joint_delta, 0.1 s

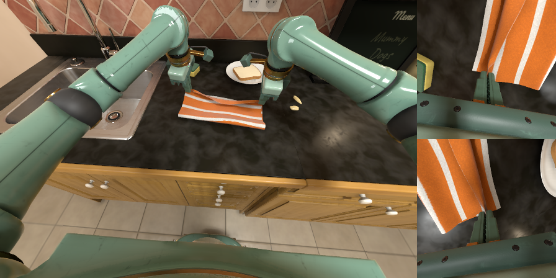R joints 89 30 -71 92 110 -122 19, 581 -155 50, 23 -5 -97, 96 -15 24, 2. L joints 83 18 -57 77 101 -125 -9, 627 114 53, 24 -4 -97, -95 17 -25, 2. Torso joints 273. Camera 166 5 382, 58 4 -82, 7 -100 0

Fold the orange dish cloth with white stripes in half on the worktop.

R477488511469452525461499 L488480509456445539448499
